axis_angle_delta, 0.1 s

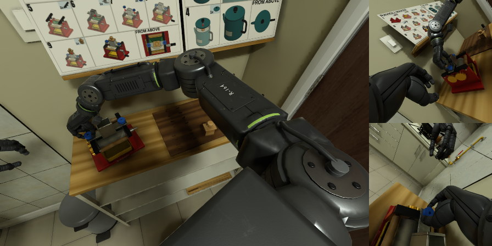R 591 20 140, 1 -1 -100, 40 92 0, 12, tips 14 22 105, 13 55 106, 6 37 61, -8 34 55, -18 33 49. L 568 185 199, 23 -39 -89, -45 77 -46, 20, tips 12 -23 104, 18 -56 105, 3 -55 105, -10 -56 102, -23 -58 92. Base. Head -38 50. Camera 115 -46 607, 51 -40 -76, -62 -79 0

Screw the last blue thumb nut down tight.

right position: 0.0 0.0 0.0; rotation: -0.51 -0.09 -0.85 0.1; gripper: 1.7; thumb: 0.0 -0.5 0.0; index: -0.1 0.5 0.0; ring: 0.0 0.0 0.0; little: 0.0 0.0 0.0
left position: 0.0 0.0 0.0; rotation: 0.98 0.22 0.02 0.1; gripper: 2.0; thumb: 0.0 0.0 0.0; index: 0.0 0.0 0.0; middle: 0.0 0.0 0.0; ring: 0.0 -0.1 0.0; little: 0.0 -0.1 0.0
base: 0.0 0.0 0.0
head: 0.1 0.0
